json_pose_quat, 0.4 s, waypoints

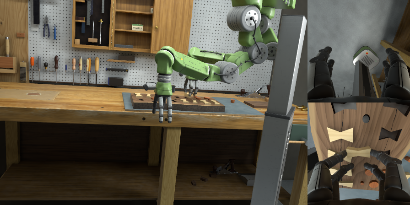R 460 -201 969, -1 0 -100, 71 -70 -1, 51, tips 18 -34 147, 18 33 147, -18 20 144, -18 -20 144. L 314 480 981, -1 0 -100, 65 -76 -1, 126, tips 18 74 147, 18 -74 147, -18 -74 147, -18 74 147. Base. Camera -257 1609 1315, 47 -86 -22, -87 -49 8
{"right": {"position": [0.460, -0.201, 0.969], "rotation": [0.001, -0.922, -0.387, 0.007], "gripper": 0.051, "thumb": [0.018, -0.034, 0.147], "index": [0.018, 0.033, 0.147], "middle": [-0.018, 0.020, 0.144], "ring": [-0.018, -0.020, 0.144]}, "left": {"position": [0.314, 0.480, 0.981], "rotation": [0.001, -0.937, -0.349, 0.004], "gripper": 0.126, "thumb": [0.018, 0.074, 0.147], "index": [0.018, -0.074, 0.147], "middle": [-0.018, -0.074, 0.147], "ring": [-0.018, 0.074, 0.147]}, "base": [0.000, 0.000, 0.000]}

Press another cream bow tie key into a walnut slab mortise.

{"right": {"position": [0.457, -0.200, 0.971], "rotation": [0.003, -0.922, -0.387, 0.007], "gripper": 0.037, "thumb": [0.018, -0.028, 0.146], "index": [0.018, 0.024, 0.146], "middle": [-0.018, 0.024, 0.146], "ring": [-0.018, -0.024, 0.145]}, "left": {"position": [0.311, 0.481, 0.982], "rotation": [0.000, -0.937, -0.349, 0.003]}, "base": [0.033, 0.035, 0.128]}
